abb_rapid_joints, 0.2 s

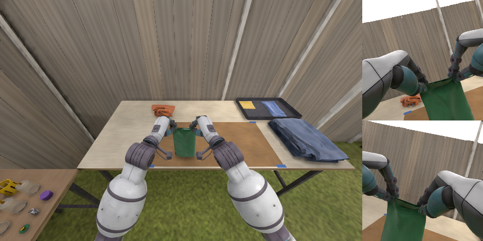R joints 9 23 -20 136 1 -47 39, 578 -64 1090, 62 39 -68, 74 0 67, 0, tips 17 48 154, 30 62 155, 6 66 154. L joints 7 12 -16 135 3 -48 25, 580 42 1088, 62 -39 -68, -74 -1 -67, 0, tips 19 -52 154, 30 -66 156, 6 -65 155. Torso joints 562. Base. Head 0 42. Camera 119 0 1549, 74 0 -67, 0 -100 0
T_ROB_R: MoveAbsJ [9.5,23.4,-20.0,135.6,0.8,-47.0,39.0], vmax, fine, tool0;
T_ROB_R: g_MoveTo 0.0;
T_ROB_R: Set_thumb [17.2,48.4,153.9];
T_ROB_R: Set_index [29.9,62.1,154.6];
T_ROB_R: Set_middle [5.7,65.6,154.1];
T_ROB_L: MoveAbsJ [7.0,11.6,-16.4,134.9,3.4,-48.2,25.3], vmax, fine, tool0;
T_ROB_L: g_MoveTo 0.0;
T_ROB_L: Set_thumb [19.5,-51.6,153.7];
T_ROB_L: Set_index [30.4,-66.4,155.9];
T_ROB_L: Set_middle [5.9,-64.6,155.3];
Set_torso [562.1];
Set_base [0.0,0.0,0.0];
Set_head [-0.1,42.0];

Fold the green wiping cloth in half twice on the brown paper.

T_ROB_R: MoveAbsJ [10.6,23.1,-20.2,132.4,1.2,-44.8,38.7], vmax, fine, tool0;
T_ROB_R: Set_thumb [22.6,65.0,148.9];
T_ROB_R: Set_index [29.6,51.8,150.9];
T_ROB_R: Set_middle [6.3,61.9,152.2];
T_ROB_L: MoveAbsJ [8.1,11.6,-16.4,131.8,3.9,-46.1,25.2], vmax, fine, tool0;
T_ROB_L: Set_thumb [22.5,-64.6,149.7];
T_ROB_L: Set_index [29.7,-54.2,151.7];
T_ROB_L: Set_middle [6.4,-59.4,152.9];
Set_base [0.2,0.1,0.0];
Set_head [-0.1,41.9];
